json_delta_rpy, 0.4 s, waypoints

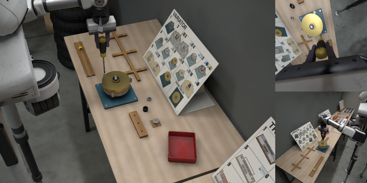R 534 270 1096, 0 0 -100, -100 7 0, 31. Base. Camera 248 -831 1982, 26 64 -72, 93 -36 3

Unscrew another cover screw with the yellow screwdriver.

{"arm": {"position": {"x": -1.9, "y": 3.4, "z": 0.4}, "rotation": {"roll": 0.4, "pitch": -0.2, "yaw": -54.5}, "grip": 0.00}, "base": {"forward": 0.1, "left": -0.4, "turn_left": 0.0}}
